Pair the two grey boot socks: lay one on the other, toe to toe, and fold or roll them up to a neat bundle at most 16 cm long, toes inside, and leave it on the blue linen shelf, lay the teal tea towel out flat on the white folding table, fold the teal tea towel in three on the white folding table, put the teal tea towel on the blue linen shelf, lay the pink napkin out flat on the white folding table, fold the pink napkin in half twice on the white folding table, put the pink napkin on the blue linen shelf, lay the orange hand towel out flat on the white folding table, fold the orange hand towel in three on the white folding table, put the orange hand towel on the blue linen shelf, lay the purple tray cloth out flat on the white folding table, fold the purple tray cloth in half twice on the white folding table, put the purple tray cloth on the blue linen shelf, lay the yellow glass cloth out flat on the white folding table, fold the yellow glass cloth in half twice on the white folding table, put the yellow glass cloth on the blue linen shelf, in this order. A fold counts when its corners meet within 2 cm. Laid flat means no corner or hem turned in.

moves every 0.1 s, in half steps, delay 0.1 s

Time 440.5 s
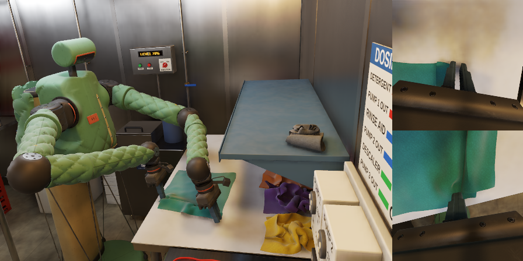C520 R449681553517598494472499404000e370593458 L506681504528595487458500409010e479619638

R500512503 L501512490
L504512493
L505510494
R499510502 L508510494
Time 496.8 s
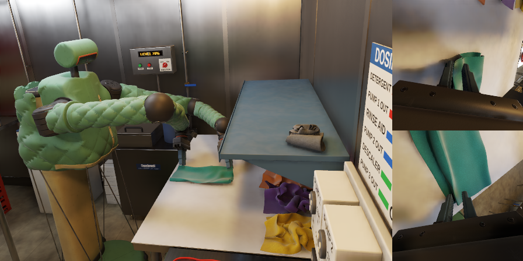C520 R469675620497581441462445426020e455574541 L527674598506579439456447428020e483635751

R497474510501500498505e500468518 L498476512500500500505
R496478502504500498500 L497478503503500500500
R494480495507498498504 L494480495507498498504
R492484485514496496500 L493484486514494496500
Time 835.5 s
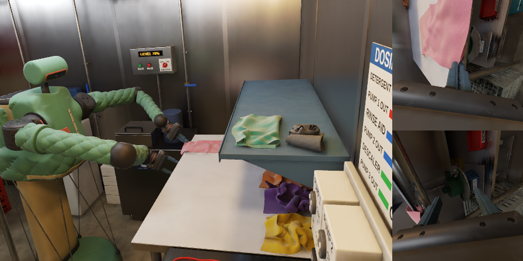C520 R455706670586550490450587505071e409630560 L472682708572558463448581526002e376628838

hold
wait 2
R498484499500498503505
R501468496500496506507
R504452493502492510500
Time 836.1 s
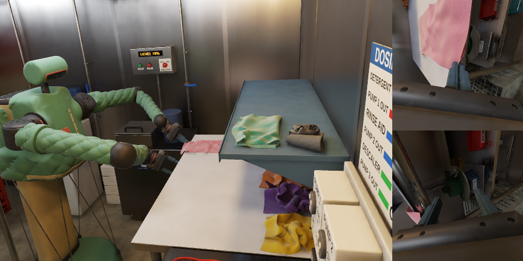C520 R455705670586551490449586505075e409629559 L472682708572558463448581526002e375628838

R508442494504490511500
R515438489502490510500
R516444490501488508500
R524448494501488508500
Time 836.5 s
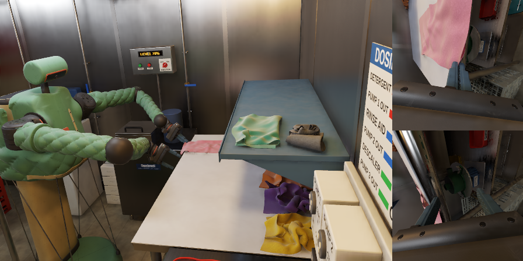C520 R457694669582557497443582502078e407620552 L472682708572558463448581526002e375628838

R528452501499490507505e498460487
R530460505500490506500
R529470509500492503500
R525482511502496501496
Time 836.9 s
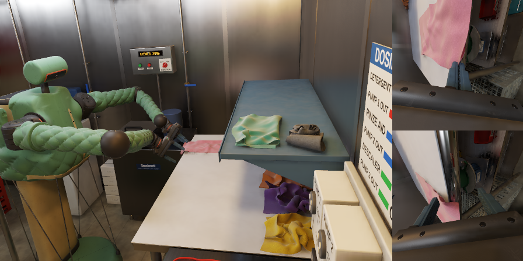C520 R464685669579561503439579497083e406611548 L472682708572558463448581526002e375628838

R520490514500498500493
R514494514
R513494516500500500496
R507496514
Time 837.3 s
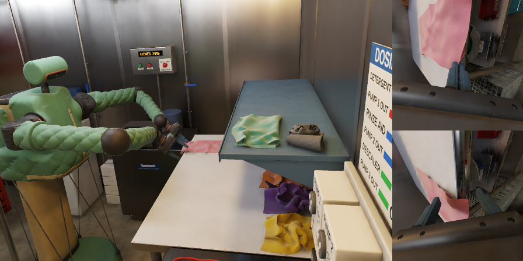C520 R469682672578562505438578496076e407610550 L472682708572558463448581526002e375628838

R503496508500500500492
R500492503
R496488499501500498488
R493486499
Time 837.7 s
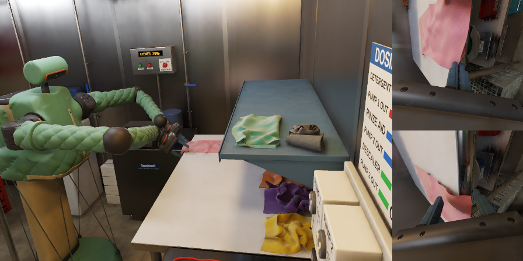C520 R470682674578562505438578496064e407610553 L472682708572558463448581526002e375628838

R493486499500500500488e502492507
R492486501
R490488499500500500488
R490492499
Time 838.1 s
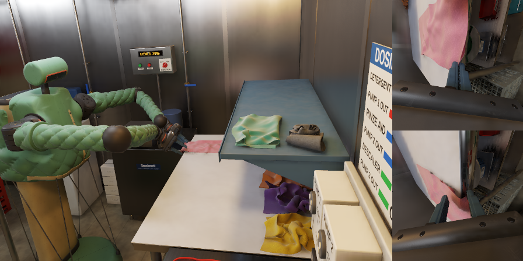C520 R469680674578562505438578496040e407608553 L472682708572558464448581526002e375629838

R488500498500500500487
R488504498
R488504498500500500493
R488504498
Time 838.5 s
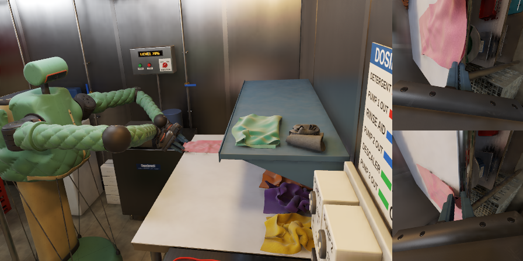C520 R467680674578562505438578496015e407608552 L472682708572558463448581526002e375628838

R488504498500500500495
R490502499
R493502499
hold
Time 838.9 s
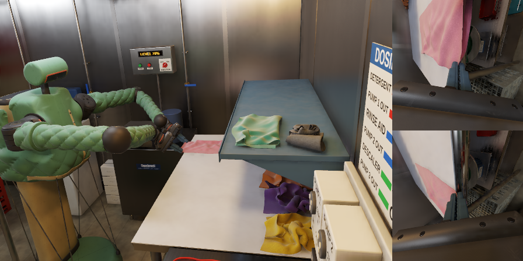C520 R465681674578562505438578496002e407609552 L472682708572558463448581526002e375628838

hold
R498498499
hold
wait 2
R497488497 L498486499
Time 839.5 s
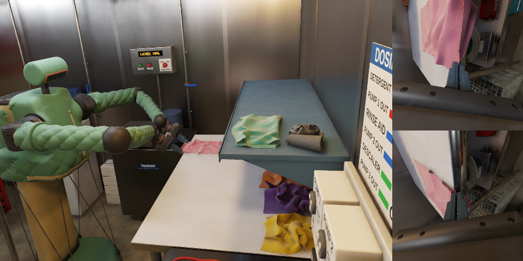C520 R465681674578562505438578496002e407609552 L472682708572558463448581526002e375629838

R497476497 L499474502
R497460497 L499462502
R497452497 L498454499
R497450497 L498448499
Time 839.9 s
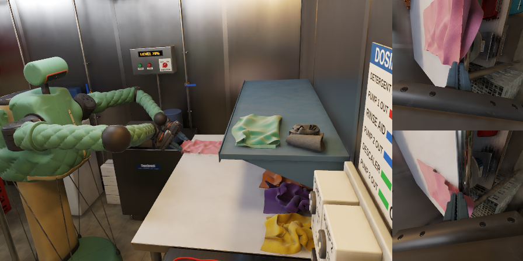C520 R465677674578562505438578496002e407606551 L472678709572559463448581526002e375627839

R498450499e499472502 L501446498
R503446500 L501444498
R507442501 L503440497502500501500
R508436497 L503436497
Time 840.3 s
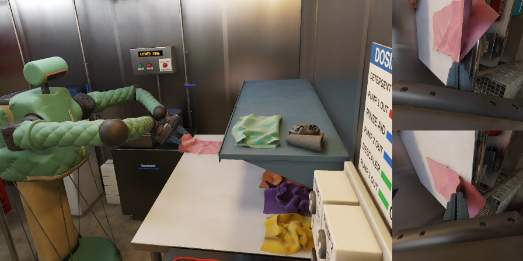C520 R466666674578562505438578496002e406599551 L473667708572559463448581526002e374624839

R509432492 L502432494503500503500
R511432491500500503500e494462498 L506432492503500503500
R512434492 L512434492502500504500
R511436493 L513438490
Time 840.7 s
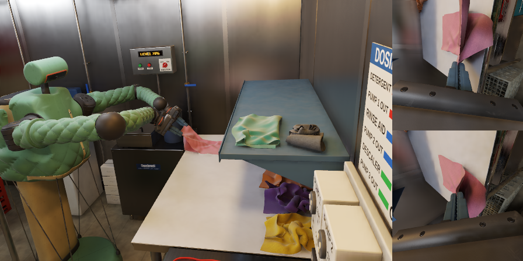C520 R468653673577563505437578496002e404591549 L474653708571561465446579528002e376623838

R508444494500500503500 L512444492500500503500
R508450494 L510448495502500501500
R507456495 L507458495503500503500
R504470498 L505468497
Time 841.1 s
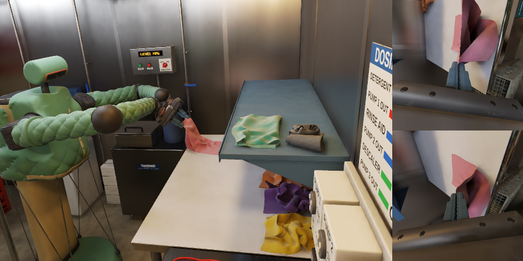C520 R471641672576565505436576496002e402584548 L477642706570563465444578528002e381623836

R503480500 L504478498
hold
L498494499500500500500
L497496497
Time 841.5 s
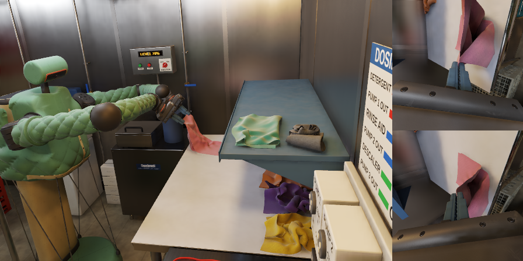C520 R472637672576565505436576496002e402582548 L479637706569564465443577529002e383623835

hold
R497496497
hold
hold
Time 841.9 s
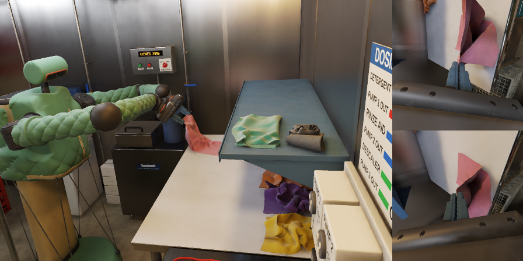C520 R472637672576564505436576496002e402582547 L479637706569564465443577529002e383623835

R497496497
hold
hold
R496496499
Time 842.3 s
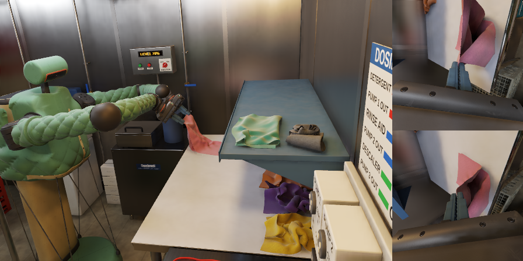C520 R472637671576564505436576496002e401582547 L479637706569564465443577529002e383623835

hold
hold
hold
hold
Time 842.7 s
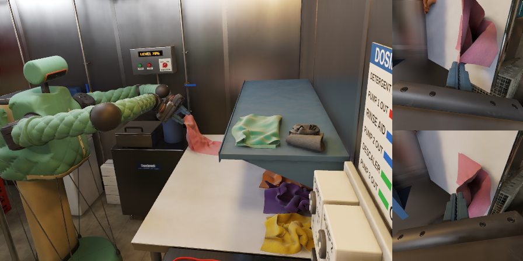C520 R472637671576564505436576496002e401582547 L479637706569564465443577529002e383623835

hold
hold
hold
hold
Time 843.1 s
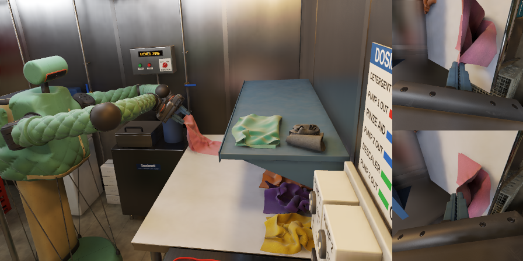C520 R472637671576564505436576496002e401582547 L479637706569564465443577529002e383623835

hold
R490500499 L492500501502500501500
R482504503500500503500 L482504503
R471510504 L471508507500500503500
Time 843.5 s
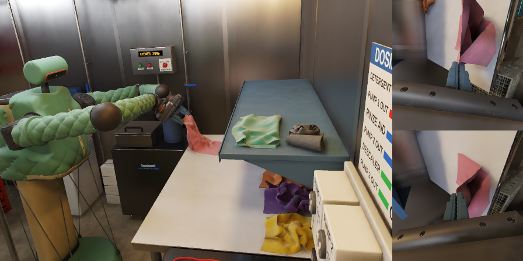C520 R471637672576565505435576496002e401582547 L478638706569564466443577529002e383623835

R462512507499502504500e505504512 L464510509502500504500
R454516511499502504500 L457514511503500505500e480490512
R449518514498500506500 L454518514503500505500
R449518514499500507500 L453518515502500507500
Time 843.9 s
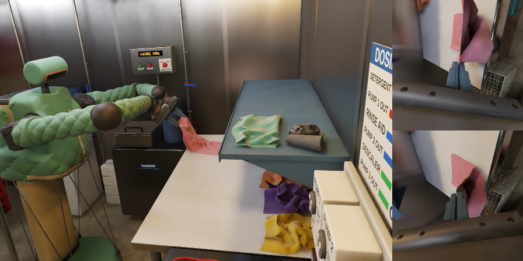C520 R463641674574567504433574496002e402582549 L470641709567566467441575530002e378621838

R449522514 L451520514502500507500
R457520511500500506500 L457518511503500505500
R460522510500500506500 L461520509503500505500
R462524510500500506500 L461524506
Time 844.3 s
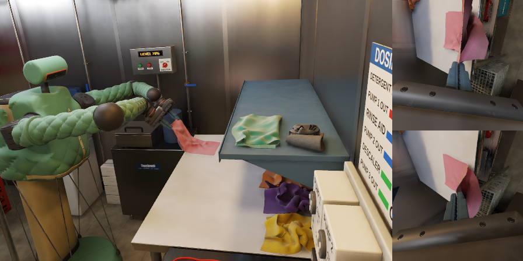C520 R453646677571570504430571496002e403584551 L461646712564570468437572531002e371616841

R460528513500500506500 L457528508502500504500
R458532512499500504500 L454532511503500505500
R459536507499500504500 L456534512503500505500
R464536506500500506500 L461532512502500504500
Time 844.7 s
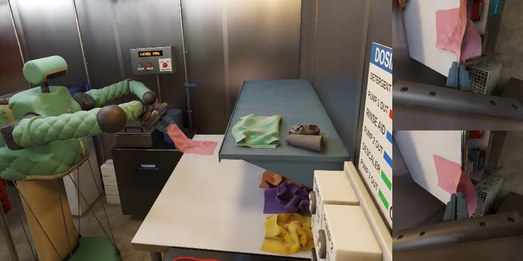C520 R445653680569572504428569495002e405587554 L452653714562572469435569532002e365613844

R468532507500500506500 L469528508502500504500
R478522505 L479522506502500504500
R487514502 L487512502
R493506502 L494504500502502501500
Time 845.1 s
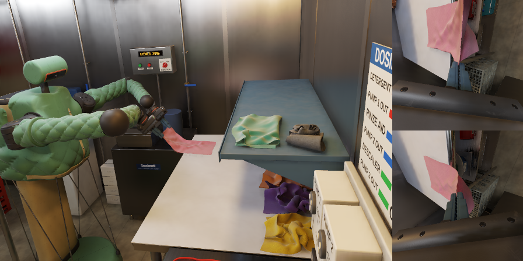C520 R440659681567574504426567496002e407592556 L447659716560574470433567533002e360610845

hold
hold
R497496497
hold
hold
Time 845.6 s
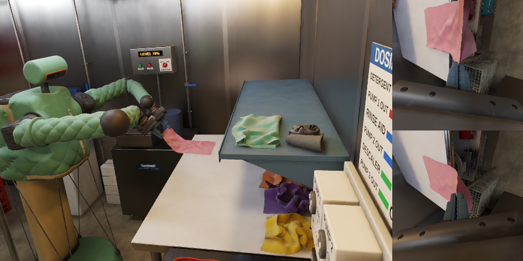C520 R439660681567575504426567496002e407592557 L446660716559575469433566534002e360610846

hold
R497498497500500500514
R497496497500500500509
hold
hold
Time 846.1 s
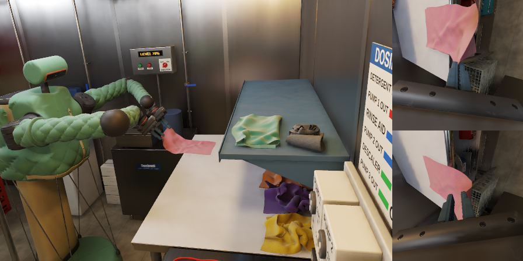C520 R439660681567575504426567495016e407592556 L446660716559575469433566534002e360610846

hold
hold
R497496500500500500514
R496496499
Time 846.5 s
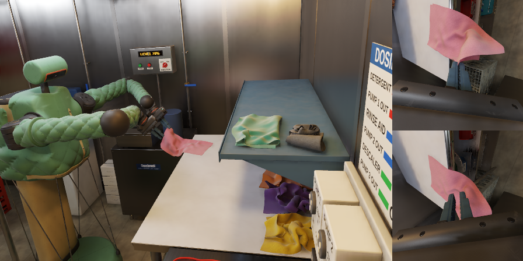C520 R439660681566575504426567495011e407592556 L446660716559575469433566534002e360610846

R494494498500500500513
R485484490e495488496
R476470479
R468460470
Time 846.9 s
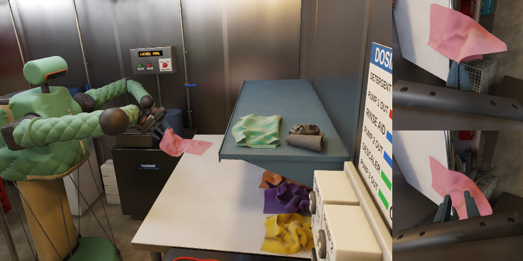C520 R437658680566575504425567495028e407591556 L447660716559575469433566534002e360610845

R463456463
R478468468
R501486477500500500496
R534496476500498503500
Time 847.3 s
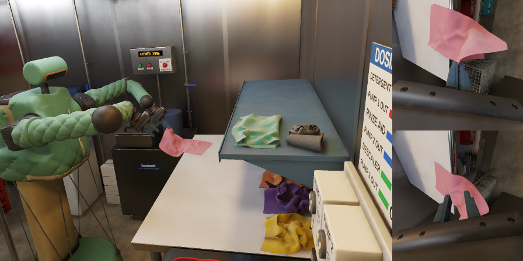C520 R432651673567575504426567495028e403586549 L446659716559575470433567534002e360610846

R556500471499496504490
R575502467499496504500
R585504468500496503494e491514474
R591506467502494504500
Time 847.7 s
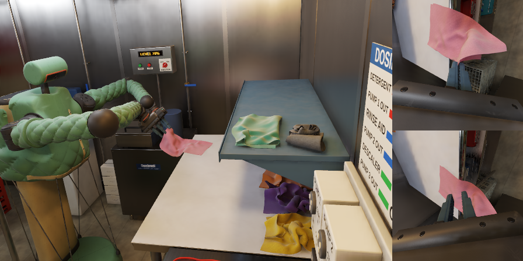C520 R446652667564577505424564493012e400587542 L447660716559575469433566534002e360610846

R591508467500494506497
R581512472499494504500
R574516481499494504500
R568522497499496504500
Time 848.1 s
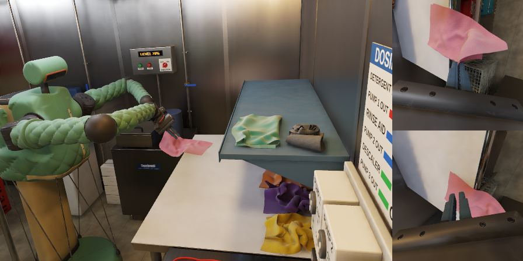C520 R465655661561579508421561490008e398591537 L446660716559575470433566534002e360610846

R568526513500496506500e523524538
R566532530500494506500
R567536541499494504492
R565536545499494504500
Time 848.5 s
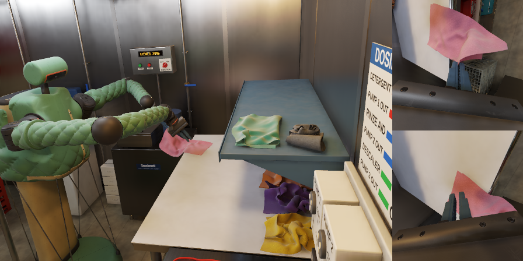C520 R481662666556582509419557486008e402595543 L446660716559575470433566534002e359610846

R560536543499496504500
R548536533500498503500
R536532526502498501500
R525528516
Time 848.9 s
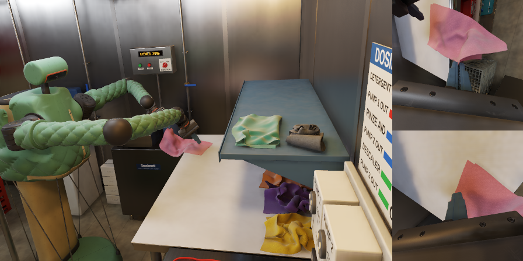C520 R494670674553584510418554484000e408601556 L447660716559575469433566534002e360610846

R519526508
R516524506
R512524508
R507518504
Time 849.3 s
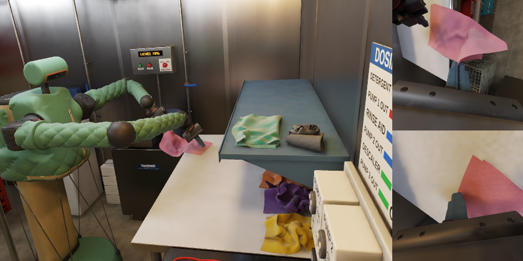C520 R498677677553584511418554484000e410606560 L446660716559575469433567534002e360610846

R504508501
R501500498
R498498499
hold
hold
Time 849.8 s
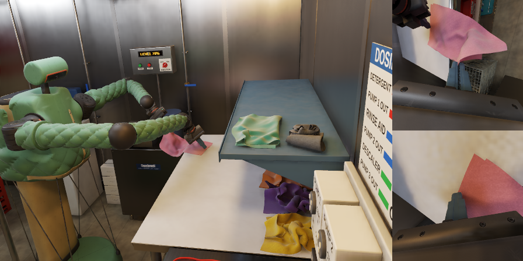C520 R500679677553584511418554484000e410609562 L446660716559575469433567534002e360610846

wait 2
R497498500
R497500500
R497500497
R497500497
hold
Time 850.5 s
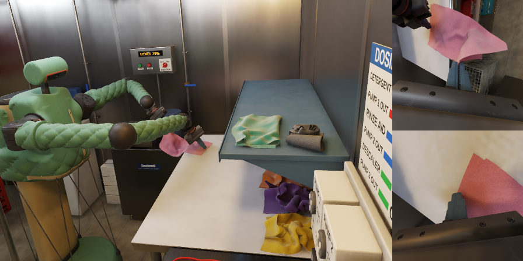C520 R500680677553584511418554484000e410609562 L446660716559575469433566534002e360610846

R497500500
R497500500
R498500499
R497500497
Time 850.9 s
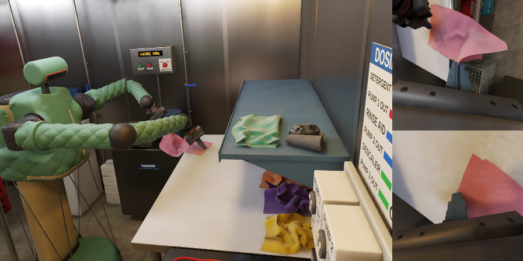C520 R500680677553584511418554484000e411609562 L446660716559575469433567534002e360610846

hold
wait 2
L498504499
L498514499498498499500
L498528496498498496500
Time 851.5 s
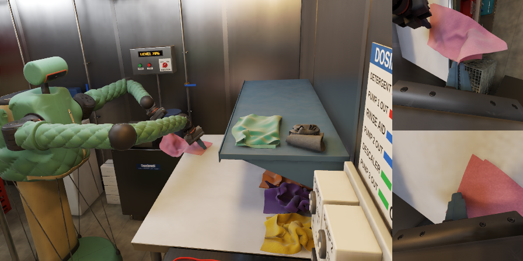C520 R500680677553584511418554484000e410609562 L447661716559575469433567533002e360610846

L500542494
L503550497498500496500
L504552498498500496500
L503554497498500496500
